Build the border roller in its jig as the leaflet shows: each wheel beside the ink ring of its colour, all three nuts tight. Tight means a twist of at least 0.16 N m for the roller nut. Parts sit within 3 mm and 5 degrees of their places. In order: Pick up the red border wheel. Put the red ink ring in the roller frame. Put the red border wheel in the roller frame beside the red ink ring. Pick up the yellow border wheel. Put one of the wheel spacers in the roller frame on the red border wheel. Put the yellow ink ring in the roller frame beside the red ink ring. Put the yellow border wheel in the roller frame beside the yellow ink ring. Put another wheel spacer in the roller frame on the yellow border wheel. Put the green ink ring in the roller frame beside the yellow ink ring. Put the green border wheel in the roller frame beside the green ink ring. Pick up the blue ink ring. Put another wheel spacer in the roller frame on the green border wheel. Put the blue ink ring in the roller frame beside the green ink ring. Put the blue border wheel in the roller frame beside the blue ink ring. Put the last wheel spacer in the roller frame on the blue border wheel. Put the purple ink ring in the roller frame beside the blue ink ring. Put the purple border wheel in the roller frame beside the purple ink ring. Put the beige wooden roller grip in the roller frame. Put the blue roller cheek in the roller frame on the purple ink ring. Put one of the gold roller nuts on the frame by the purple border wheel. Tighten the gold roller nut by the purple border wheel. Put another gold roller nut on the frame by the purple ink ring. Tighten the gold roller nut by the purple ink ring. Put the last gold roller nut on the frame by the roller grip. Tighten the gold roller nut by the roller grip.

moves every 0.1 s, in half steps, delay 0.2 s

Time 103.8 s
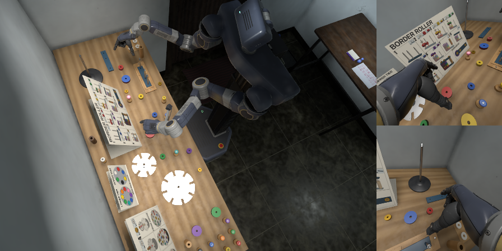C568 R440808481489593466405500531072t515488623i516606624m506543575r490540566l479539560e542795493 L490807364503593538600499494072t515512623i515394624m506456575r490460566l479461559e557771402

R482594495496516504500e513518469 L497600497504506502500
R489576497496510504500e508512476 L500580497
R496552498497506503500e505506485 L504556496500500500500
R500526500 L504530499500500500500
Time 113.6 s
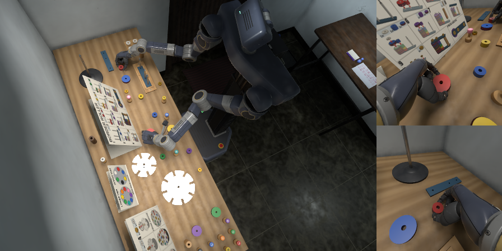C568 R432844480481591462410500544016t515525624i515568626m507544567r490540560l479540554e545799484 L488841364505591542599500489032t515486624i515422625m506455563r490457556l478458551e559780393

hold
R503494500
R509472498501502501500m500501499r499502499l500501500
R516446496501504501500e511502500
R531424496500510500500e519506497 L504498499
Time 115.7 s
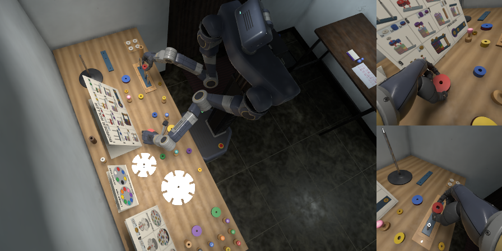C568 R475809461465591477445500584017t515525624i515568626m507545564r490542557l478542552e576802443 L488841364505591542599500489032t514486624i515422625m506455563r490457556l478458551e559781393

hold
R503500500 Lt501491499
R501502504499500501500
R500504506
R500508506
R501510504
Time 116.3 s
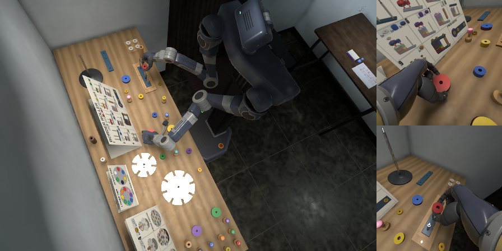C568 R475810462464590477445500584017t515525624i515568626m507545564r490542557l478542552e577802443 L488841364505591542599500489032t514486624i515422625m506455563r490457556l478458551e559781393

R503510500
R503510500
R503510500
R503508500
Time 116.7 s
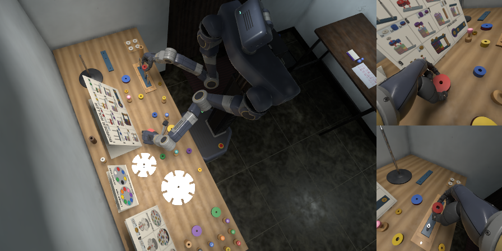C568 R474812462465591477445500584017t515525624i515568626m507545564r490542557l478542552e578801441 L488841364505591542599500489032t515486624i515422625m506455563r490457556l478458551e559781393

R503508500
R503508500
R503510500
R501510499
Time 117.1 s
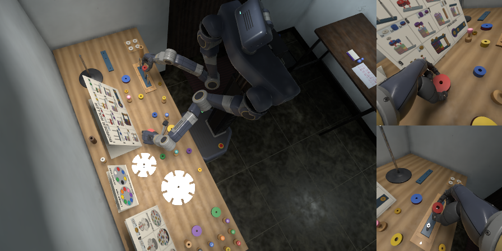C568 R475815462464591477445500584017t515525624i515568626m507545564r490542557l478542552e579801440 L488841364505591542599500489032t515486624i515422625m506455563r490457556l478458551e559781393

R501508499
R503498500
hold
Rt499507498
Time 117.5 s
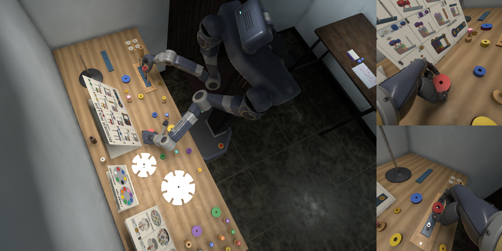C568 R475816462464590477445500584017t516525624i515568626m507545564r490542557l478542552e580800439 L488841364505591542599500489032t515486624i515422625m506455563r490457556l478458551e559781393

hold
hold
hold
hold
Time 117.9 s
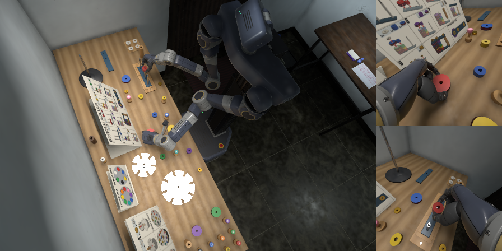C568 R474816462464591477445500584017t514525624i515568626m507545564r490542557l478542552e580800439 L488841364505591542599500489032t515486624i515422625m506455563r490457556l478458551e559781393

R501500499t500504500i500495499m500500501
Ri500496499m500500502r500499502l501499501
R503502500m500499503l501499502
R504502499
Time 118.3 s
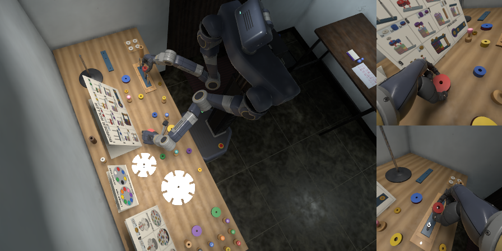C568 R474816462464590477445500584017t514525624i515568626m507544565r490542558l478541552e580800439 L488841364505591542599500489032t515486624i515422625m506455563r490457556l478458551e559781393

R504502499m500500502r500500501
R504500502
R503500503
Rt500505499i501494499
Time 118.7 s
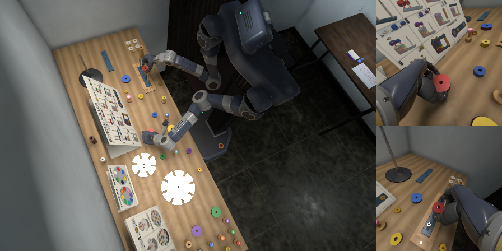C568 R475816462464590477445500584017t515525625i515569625m507544568r490541560l479541554e580800439 L488841364505591542599500489032t515486624i515422625m506455563r490457556l478458551e559781393

R500500503i501493499m500500499
Rt500507498r500500499l500500499
R500500500m500500498r500501498
Rt500508498l500501498
R501500499m500500498
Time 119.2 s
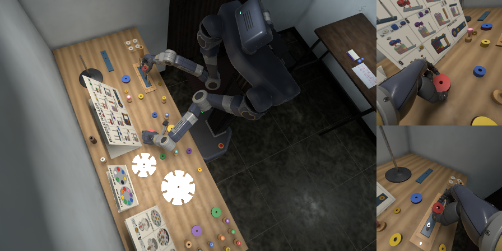C568 R474816462464590477445500584017t515524624i515568626m507544567r490541559l479541554e579800439 L488841364505591542599500489032t515486624i515422625m506455563r490457556l478458551e559781393

Rt499505499i500496499m500500499
R503500497m500500501r500500501l500499501
Rt500504499m500500502r500499502
R503502500m500500502l501499502
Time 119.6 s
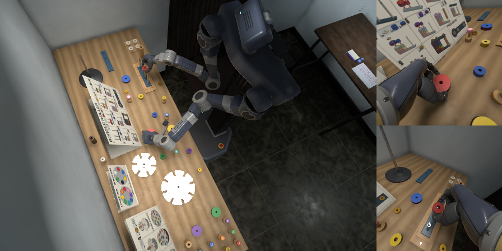C568 R474816462464590477445500584017t514525624i515568626m507544565r490542558l478541552e579800439 L488841364505591542599500489032t515486624i515422625m506455563r490457556l478458551e559781393

Rm500500502
R503498503
hold
hold
R503502500
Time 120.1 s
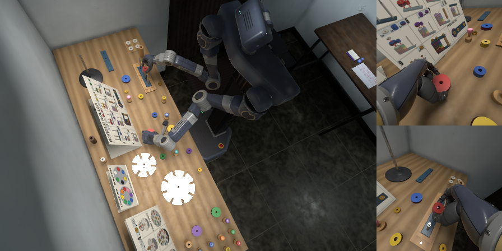C568 R474817462465591477445500584017t514524624i515568625m507544568r490541560l479540554e580800439 L488841364505591542599500489032t515486624i515422625m506455563r490457556l478458551e559781393

R503520500
R503540500
R501552501
R501558501
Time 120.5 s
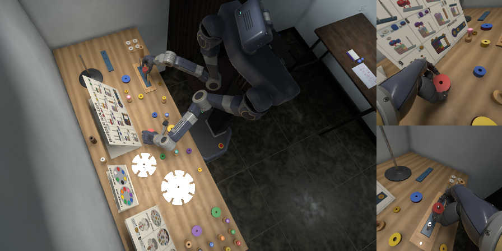C568 R474820462465590477445500584017t515524624i515568625m507544568r490541560l479540554e581800438 L488841364505591542599500489032t515486624i515422625m506455563r490457556l478458551e559781393

R504560502
R504556502
R501548501t500506499
R501536501t500507499i501495499m500500499
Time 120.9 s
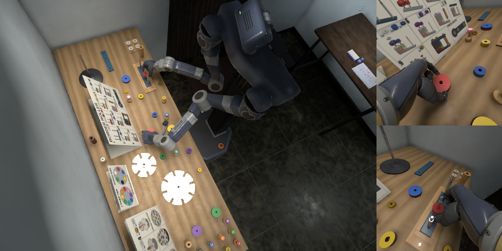C568 R474835462464590476445500583017t515524624i515568625m507544568r490541560l479540554e584797434 L488841364505591542599500489032t515486624i515422625m506455563r490457556l478458551e559781393

R501518501t500508499i501494499r500501499l500500499
R503504500t500507499i501495499m500500498r500501498l500501499
R503500500t500505499i500497499m500500499r500500499l500500499
Rm500500501l500500501
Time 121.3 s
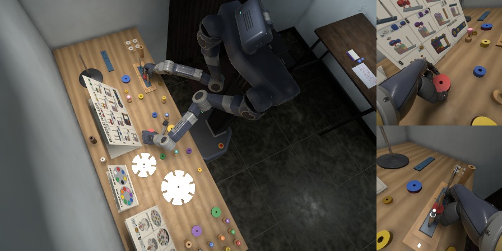C568 R474840462464590477445500584017t515524624i516567625m507544567r490542559l479541554e584797434 L488841364505591542599500489032t515486624i515422625m506455563r490457556l478458551e559781393

Rr500499501
hold
hold
R501500501
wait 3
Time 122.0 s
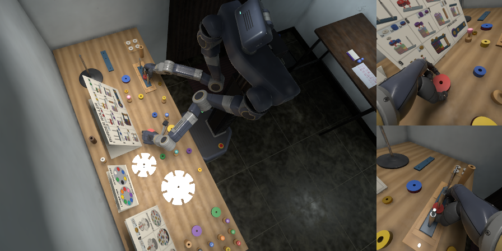C568 R474840462464590477445500584017t515524624i515568625m507544567r490541560l478540554e584797434 L488841364505591542599500489032t515486624i515422625m506455563r490457556l478458551e559781393

Rt500503500i500498500
Rt500501500i500500501
Rt500499500i500502500
Rt500497500i500503500
Rt500496500i500504500
Ri500504500
Rm500500503r500500502l500500502
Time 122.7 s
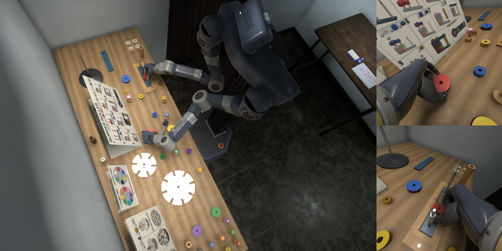C568 R474840462464591477445500584021t515522624i515570625m507544568r490541560l478540554e584797434 L488841364505591542599500489032t515486624i515422625m506455563r490457556l478458551e559781393

Ri500502500m500500504r500499503l501499503
Rm499500505r500498503l501498503
Ri500501500r500499503l501499503
Rm500500503l500500502
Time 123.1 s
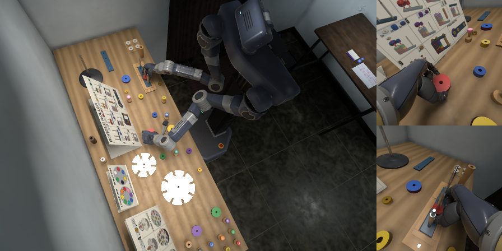C568 R474840462464591477445500584025t515519625i515574625m507544571r490540562l479540557e584797434 L488841364505591542599500489032t515486624i515422625m506455563r490457556l478458551e559781393

Rr500500502
R503488500m500500501r500500502l500500501e497498494
R503472500
R503460500r500501501
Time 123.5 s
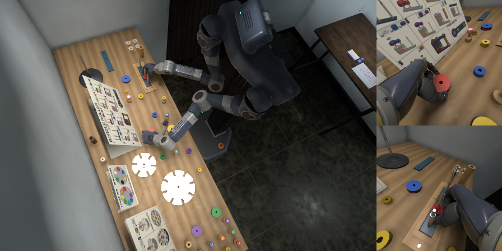C568 R474840462465591477445500584025t515519625i515575625m506544574r490540565l479539559e584797434 L488841364505591542599500489032t515486624i515422625m506455563r490457556l478458551e559781393

R501456501
R501456501
R503456500
R503456500 L501486504
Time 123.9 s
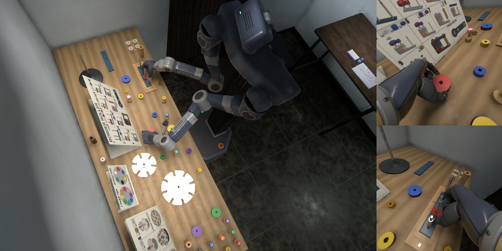C568 R474830462464590477445500584025t515519625i515575625m506544574r490540566l479539560e583798435 L488841364505591542599500489032t515486624i515422625m506455563r490457556l478458551e559781393

R501456499 L498462513
R501454499 L493438525500498500500
R501450501 L490424536
R501444507500496500500 L490418548500498500500e501468543
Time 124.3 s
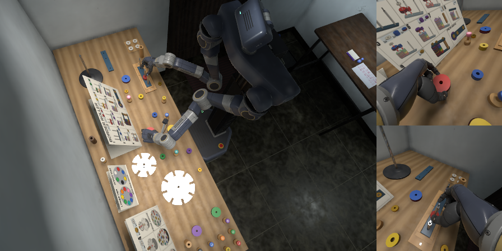C568 R474822462464591477445500584025t515519625i515575625m506544574r490540566l479539560e582799437 L487835366505591542599500489032t515486624i515422625m506455563r490457556l478458551e560780395

R499440514500492500500 L489422556500496500500e504466548
R492444532502484496500 L487430566500494500500e512468549
R481454556505474493500 L483438576500494500500e519470547
R473470574507470493500 L480450584500494500500e522472545
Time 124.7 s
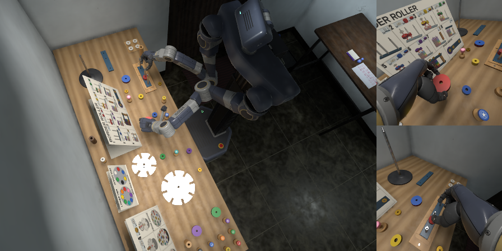C568 R473808466467591475440500580025t515519625i515575625m506544574r490540566l479539560e572804448 L484816379503591542600500493032t515486624i515422625m506455563r490457556l478458551e562772407

R470486582507468493500 L478462588500492500500e527474544
R467492585507466496500 L481470591500492500500e529476541
R468496584507466496500 L484478591500492500500e531480537
R466498581507468496500 L485484593501490501500e534484534
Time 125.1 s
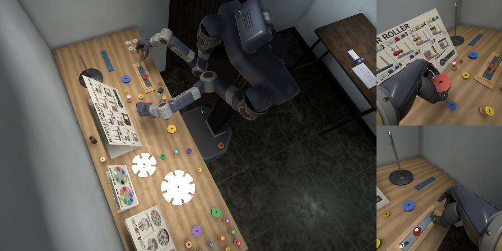C568 R466804484478594474422500562025t515519625i515575625m506544574r490540566l479539560e559805468 L479807399501591542600500499032t515486624i515422625m506455563r490457556l478458551e568766417

R463498578509468498500e459476573 L485486596501488501500e534482531
R462500573510466496500 L488490599500488500500e531482528
R460504569510466496500 L490490599500486500500e532482525
R463514566509470498500 L499496599500484500500e536484524
